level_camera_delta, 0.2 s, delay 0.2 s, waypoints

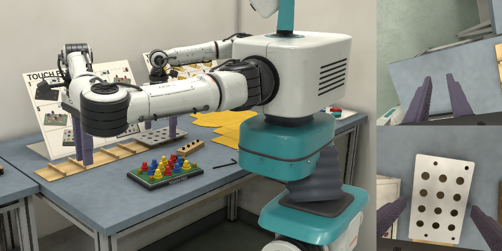R -102 492 1490, 0 100 0, 70 0 -72, 126. L -265 414 1027, 0 100 0, -61 0 79, 29. Base. Camera 1354, 0 30 95, 100 0 0

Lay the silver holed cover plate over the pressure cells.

R500511499 L500500500500500500500 B500500500
